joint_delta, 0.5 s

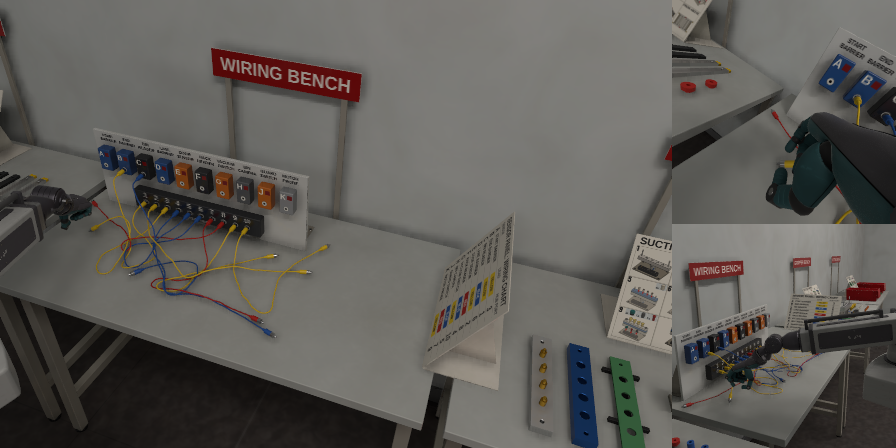R joints -35 81 17 6 -36 9, 544 396 75, 1 25 -97, 89 44 12, 10, tips 17 27 104, 17 68 105, 6 36 87, -8 32 78, -18 32 71. Torso joints 680. Base. Camera -71 -984 1047, 68 44 -58, 58 -81 6

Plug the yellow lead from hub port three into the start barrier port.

R503502521451543311499i500500500m500500500r500500499l500500500 B500500500
